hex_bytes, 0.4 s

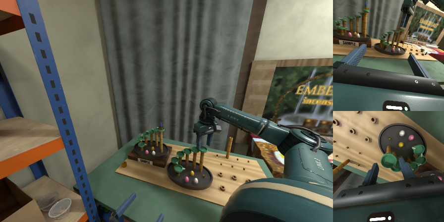R 188 336 482, 0 100 1, -92 0 -40, 54. L -70 417 251, 54 -7 84, 84 0 -54, 110. Base. Head -38 18. Camera 528, 0 31 95, 100 0 0

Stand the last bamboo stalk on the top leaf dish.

7E16B56BE7F280F58B823800800800800800800000800800800800800
